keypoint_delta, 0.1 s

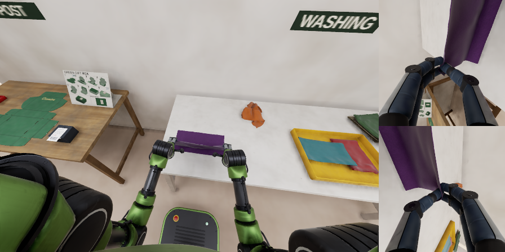R 224 715 391, 14 52 84, 9 -85 52, 0, tips 0 -5 146, 12 4 147, -12 2 147. L -97 714 435, 14 53 84, -8 85 -52, 0, tips 0 5 146, 12 -5 147, -12 -4 148. Base. Head 8 52. Camera 861, 0 79 61, 100 0 0

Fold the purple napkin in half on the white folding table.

R498501481500497502500497502t500515492i500488494m500487494 L497502480500501500501493504t500484492i500512495m500514493 B500500500
